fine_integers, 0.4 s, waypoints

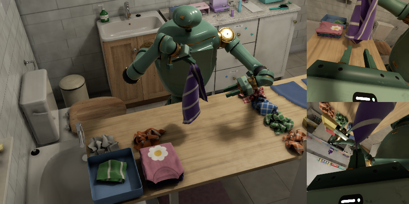R 466 -108 424, -10 71 -70, -63 -59 -51, 2. L 520 66 229, -16 -94 -31, -99 16 0, 36. Base. Camera 1736 -584 1243, -77 16 -62, 26 96 -7
46625,-10787,42358,-22651,7577,4542,197,52028,6621,22865,12924,-15244,9419,3619,0,0,0

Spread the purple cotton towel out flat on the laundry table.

46699,-10781,42296,-22588,7674,4590,296,52006,6770,22771,12924,-15246,9419,3619,30,-6,0
